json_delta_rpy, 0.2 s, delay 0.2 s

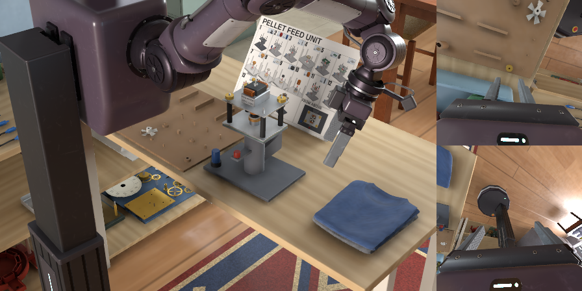R 271 -436 1209, -36 17 -92, -73 -67 16, 110. L 409 618 896, -1 -1 -100, -95 -30 1, 38. Base. Camera -554 -1133 1914, 52 66 -55, 78 -63 -1

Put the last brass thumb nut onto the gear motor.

{"right": {"position": {"x": -0.1, "y": -0.4, "z": -0.1}}, "left": {"position": {"x": 0.1, "y": -0.3, "z": 0.4}, "rotation": {"roll": -0.2, "pitch": 0.1, "yaw": 0.1}}}
